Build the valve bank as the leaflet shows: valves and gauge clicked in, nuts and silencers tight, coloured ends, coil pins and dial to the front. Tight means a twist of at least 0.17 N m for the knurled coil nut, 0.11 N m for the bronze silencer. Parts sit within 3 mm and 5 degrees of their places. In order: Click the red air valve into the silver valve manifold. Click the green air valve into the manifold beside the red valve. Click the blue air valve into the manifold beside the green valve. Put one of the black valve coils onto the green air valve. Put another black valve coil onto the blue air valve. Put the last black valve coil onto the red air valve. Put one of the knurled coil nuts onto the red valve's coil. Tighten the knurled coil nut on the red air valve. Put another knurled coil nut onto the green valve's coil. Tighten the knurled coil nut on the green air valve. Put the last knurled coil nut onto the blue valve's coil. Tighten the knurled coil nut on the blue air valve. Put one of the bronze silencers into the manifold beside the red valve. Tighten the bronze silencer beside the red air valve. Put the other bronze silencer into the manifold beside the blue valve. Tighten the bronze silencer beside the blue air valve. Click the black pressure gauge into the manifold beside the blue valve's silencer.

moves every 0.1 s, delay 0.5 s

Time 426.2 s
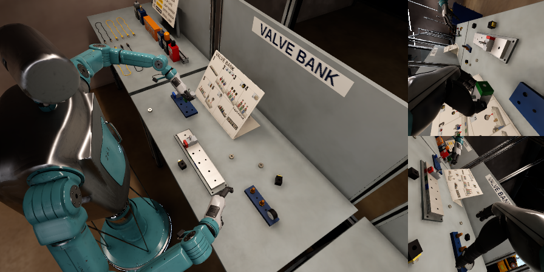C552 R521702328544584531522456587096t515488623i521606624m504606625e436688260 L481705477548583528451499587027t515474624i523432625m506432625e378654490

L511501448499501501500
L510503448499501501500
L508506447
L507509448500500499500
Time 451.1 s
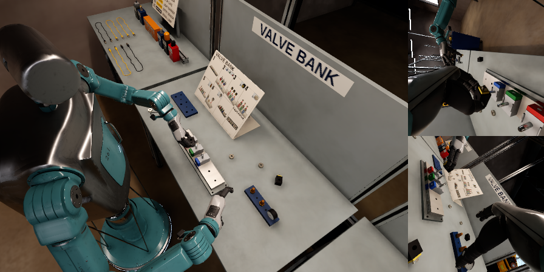C552 R521702328543584531522456587096t515488623i521606624m504606625e436688260 L487705405554582519467500594022t516471624i523434625m506434625e404690459

Lt500479493m500511496
hold
hold
L500501501500501501500
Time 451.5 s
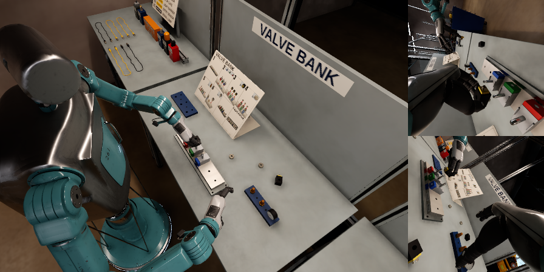C552 R521702328543584531522456587096t515488623i521606624m504606625e436688260 L491710408550582529451500587022t516471624i523434625m506434625e403693455

L500502503500502502500
L501503504500503502500
L500504502
L500505500499501501500
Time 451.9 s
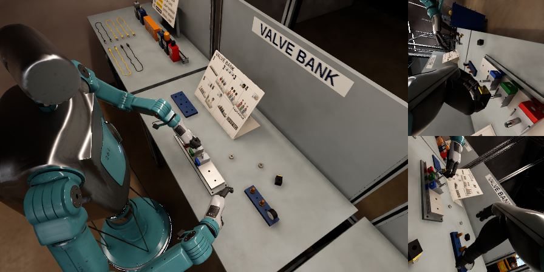C552 R521702328543584531522456587096t515488623i521606624m504606625e436688260 L491712408550582529450499586022t515471624i523434625m506434625e402694455

L500506500
L500506500
L500506500
L500505500
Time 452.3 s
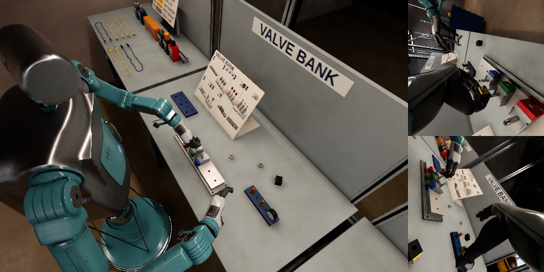C552 R521702328544584531522456587096t515488623i521606624m504606625e436688260 L491713409549583528452498588022t515471624i523434625m507434625e402693456

L500505500
L499506500
L499506500
L500505500
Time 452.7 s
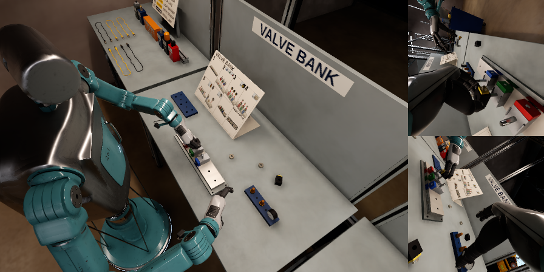C552 R521702328543584531522456587096t515488623i521606624m504606625e436688260 L491715409548583527453499588022t515471624i523434625m507434625e401693456

L500505500
L500506500
L500506500
L500506500
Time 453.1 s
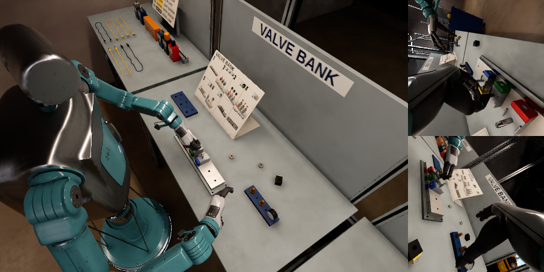C552 R521702328543584531522456587096t515488623i521606624m504606625e436688260 L491718409548583527453499588022t515471624i523434625m507434625e400693456

L500506500t502479493
L500506500
L500505500
L500503500
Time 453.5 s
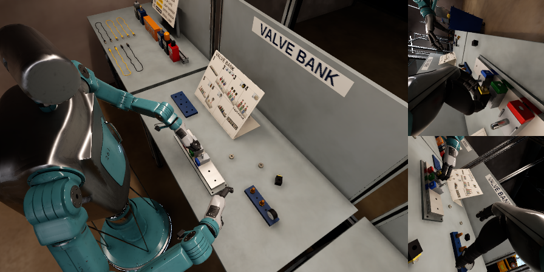C552 R521702328543584531522456587096t515488623i521606624m504606625e436688260 L491720409548583527453499588022t515471624i523434625m507434625e400694456

hold
hold
Lt501489497i500505499m500506498
Lt500499500i500500501m500501500
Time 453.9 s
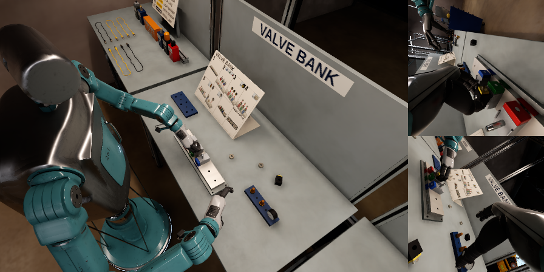C552 R521702328543584531522456587096t515488623i521606624m504606625e436688260 L491722409548583527453499588022t515471624i523434625m507434625e399694456

Lt500501500i500499500m500499500
Lt500501500i500498500m500498500
Lt500501500i500498500m500498500
Lt500502500i500497500m500497500
Lt500504500i500497500m500497500
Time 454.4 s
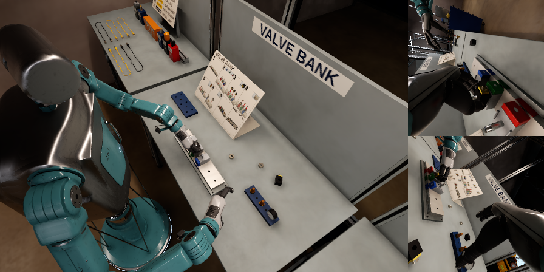C552 R521702328544584531522456587096t515488623i521606624m504606625e436688260 L491723409548583527453499588023t516472624i524433625m507434625e399694455

Lt500503500i500499500
Lt500503500m500498500
Li500499500
Li500499500
hold
L500499500
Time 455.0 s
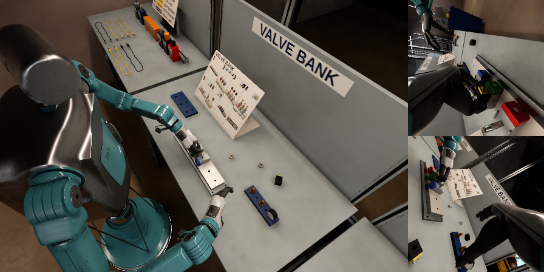C552 R521702328543584531522456587096t515488623i521606624m504606625e436688260 L491723409548583527453499588031t515476624i524429625m507430626e399694455

hold
hold
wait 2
Ri501500500
Ri502500500m501500500
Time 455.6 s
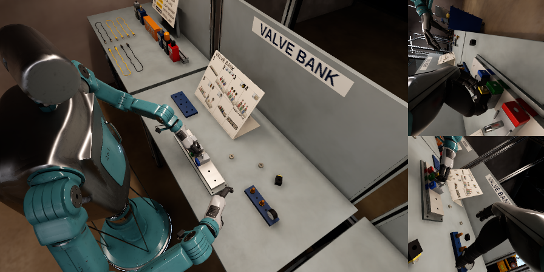C552 R521702328543584531522456587096t515488623i521606624m504606625e436688260 L491723409548583527453499588034t515478624i524429625m507428626e399694455

Rm502500500
Ri502500500
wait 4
R500503500500500502500t500501500i500497501 L499492499
R499506500499500505500t500508502i500493502m500496500 L498482499
R499510499498499510500t500502501i500495501m500498500 L497470502498498500500
R500512499498499515500t500505501i500495500m500493500 L496463508495497500500
R501514500499500517500t500505500i500497499 L497466524490495500500e492491516
R501514501499500518500i500496500m500493500 L497474540486493499500e480489524
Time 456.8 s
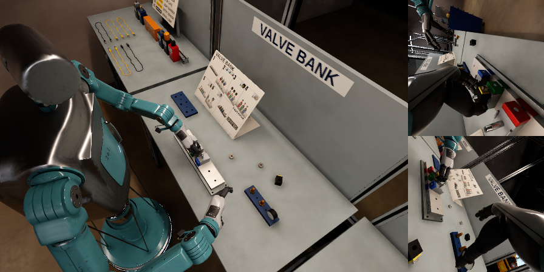C552 R521702328543585531523456587096t515488623i524605624m506606625e436688260 L491723409548583527453499588034t515478624i524429625m507428626e399694456

R500514501499500518500t500504500i500495500m500495500 L496480550485492498500e472486529
R500515500499501518500t500506500i500495500m500493500 L496483552485492498500
R500516499500502519500i500496500 L497485552485492498500
R500516499500502519500t500507500i500494500m501493500 L497488551485493497500
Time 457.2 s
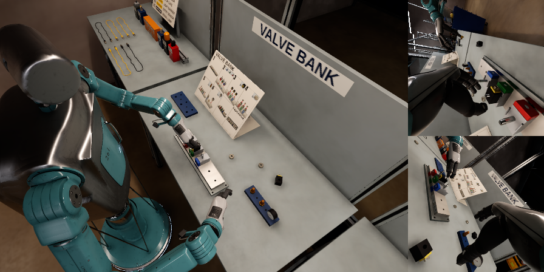C552 R520706327528591529529463588092t515493624i524598626m506602625e441686260 L490709412548584524450504587034t515478624i524429625m507428626e399691460

R500515499501502518500 L496492550486493496500
R500515500501502518500t500507500i500493500m500493500 L496496546487494496500e476490509
R501516499502503518500t500510500m500494500 L498506529491496497500e485499500
R501516499502504517500t500506500i500493500m500493500 L500514511495497498500e492505495
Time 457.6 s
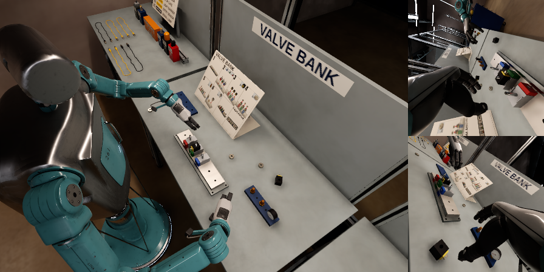C552 R519713327503596528538473588079t515500625i524592625m506594625e448685264 L488701432548587510441523577034t515478624i524429625m507428626e387684472

R500516498502504517500t500509500m500490500 L500511502e497505495
R500516499503504517500t500505500i500495500m500493500 L500504500499500500500
R500515499503504517500t500503500i500495500m500495500
R500514499503504515500t500503500i500495500m500496500
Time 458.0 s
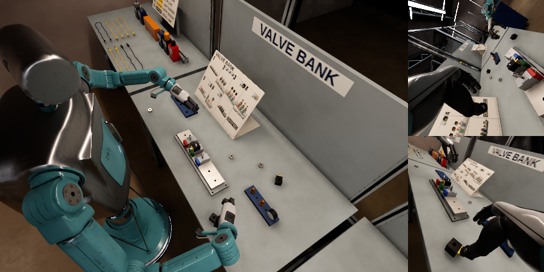C552 R518719327480594529546483587067t515506624i524587625m507588625e453684267 L486698450552585499437540566034t515478624i524429625m507428626e378679476

R500513499502504511500t500503500i500495500
R499511500501503507500t500501500i500499500m500499500
R499506500t500511498i500494499m500494498
Rt500501500i500499500m500499500
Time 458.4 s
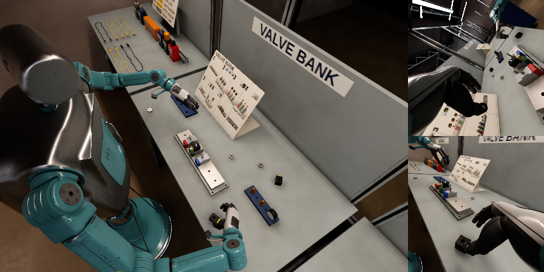C552 R517726327456583535555494583048t515516625i524580625m506577625e459684274 L486702453554584495436544563034t515478624i524429625m507428626e376681475

R501500499500500500500t500507499i500496499m500496499
Rt500497501i500502501m500502501
R500500500i500501500
hold
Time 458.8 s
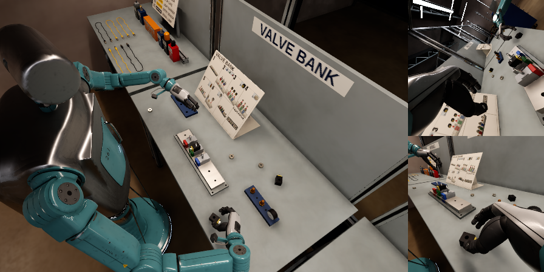C552 R517731327446575540559500581042t515518625i524575626m506575625e462683277 L486702453554584496436544563034t515478624i524429625m507428626e376681475

R499503501
R498506502
R496511504
R494514505
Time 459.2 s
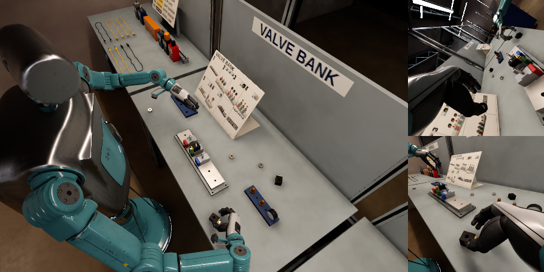C552 R517731327446574540559500581037t515522624i524573626m506573625e462683278 L486702453554584496436544563034t515478624i524429625m507428626e376681475

R494513504
R496510503t500504500i500498500m500497500
R497507502t500506500i500496500m500495500
R498505502i500496500
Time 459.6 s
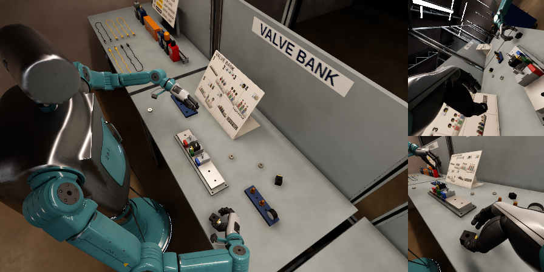C552 R516733327446574540559500580038t515520625i524573625m506573625e462683278 L486702453554584496436544563034t515478624i524429625m507428626e376681475

Rt500505500i500496500m500495500
Rt500505500i500496500m500495500
Rt500505500i500496500m500495500
Rt499500500i500496500m500500499
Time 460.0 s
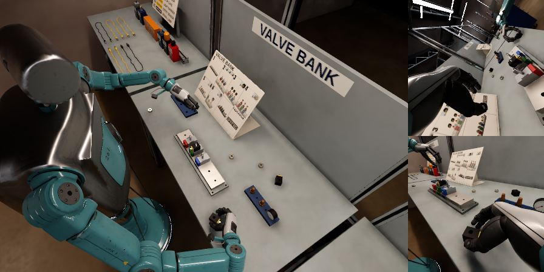C552 R514738329446574540559500581034t515523625i524572625m506571625e460685280 L486702453554584496436544563034t515478624i524429625m507428626e376681475

Rt500505499i500499500m500497499
Rt501515496i499495499m500493498
Rt502524492i499492497m499489496
Rt502525491i499489496m499488495e502495494
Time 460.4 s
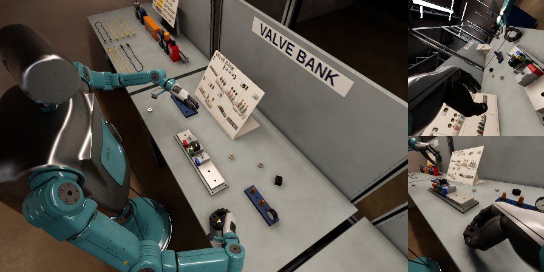C552 R514739329446574540559500581026t516527625i524567625m506567626e460686280 L486702453554584496436544563034t515478624i524429625m507428626e376681475

Ri499488497m499487495e504491488
Re505488486
Re506488488
Re506488489
Re506488490
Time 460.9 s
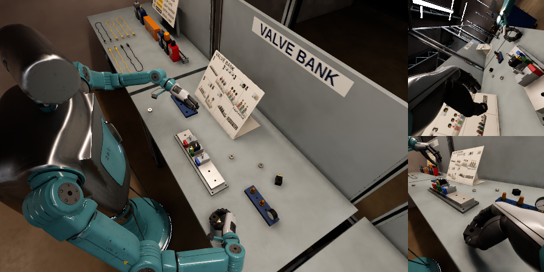C552 R514739329446574540559500581023t516529624i524567625m506566625e460685279 L486702453554584496436544563034t515478624i524429625m507428626e376681475

Re507487491
Re507487493
Re507487494
Re507487495
